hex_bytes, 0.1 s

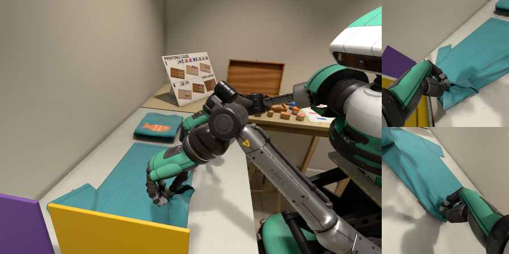R 24 389 588, 1 100 0, -99 1 -16, 0, tips 15 52 119, 24 50 124, 4 58 126, -12 50 122, -28 52 109. L -32 328 315, 0 100 0, 98 0 -18, 0, tips 12 -46 121, 18 -56 125, 4 -55 124, -12 -50 122, -28 -53 109. Base. Camera 438, 2 47 88, 100 -5 0

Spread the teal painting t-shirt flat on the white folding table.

7FB82E7FD809809861FFF8008008008008008008008008008008008008008008007FB79981980080C7D5FFF800800800800800800800800800800800800800800800800800800
